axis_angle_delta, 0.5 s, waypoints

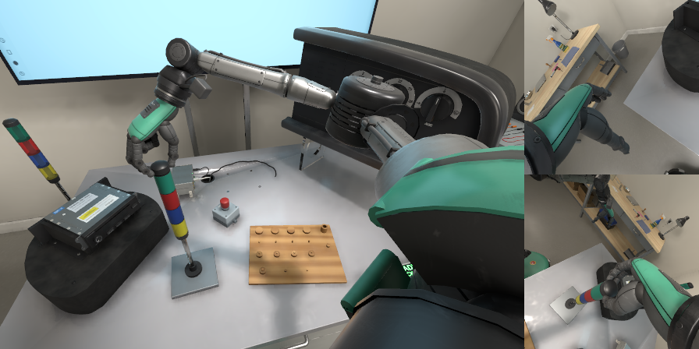R 514 -172 1191, -1 -1 -100, 13 99 -1, 30, tips 15 28 124, 24 73 125, 6 72 125, -10 40 60, -21 39 55. L 449 279 1018, -1 0 -100, -82 -57 1, 96, tips 15 12 123, 21 -106 124, 4 -106 125, -13 -107 122, -28 -104 102. Base. Head -42 38. Camera 67 -59 1487, 58 -53 -62, -67 -74 0

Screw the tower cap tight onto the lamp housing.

right position: -0.2 0.2 -0.1; rotation: 0.00 -0.01 -1.00 60.6; gripper: 1.5; thumb: 0.2 1.2 -0.3; index: 0.0 -0.7 0.0; middle: 0.0 -0.8 -0.1; ring: 0.0 0.1 -0.3; little: 0.0 0.1 -0.3
left position: 0.1 0.1 0.0
base: 0.0 0.0 0.0
